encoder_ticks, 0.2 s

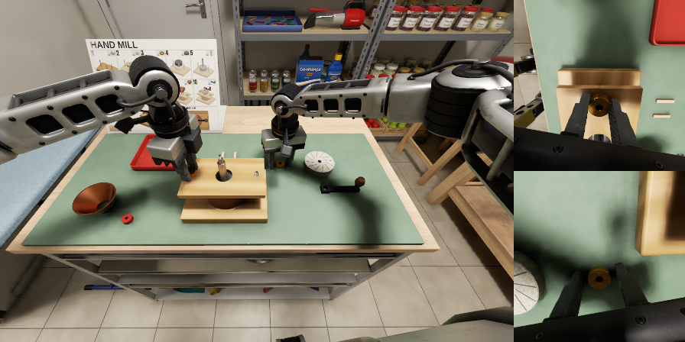R joints 85 25 -107 74 -89 71 -134, 520 -138 26, 0 0 -100, -5 100 0, 44. L joints 80 31 -82 99 -98 94 137, 441 102 123, 0 0 -100, 94 -35 0, 27. Torso joints 474. Base. Head -8 49. Camera 117 -11 474, 65 -9 -76, -14 -99 0
3020,2332,830,2885,1037,2851,528,44,2955,2403,1117,3177,928,3119,3603,27,474,0,0,2048,1958,2607

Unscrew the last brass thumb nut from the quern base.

3020,2331,830,2885,1037,2851,528,44,2942,2401,1133,3177,919,3131,3909,17,474,0,0,2048,1958,2607
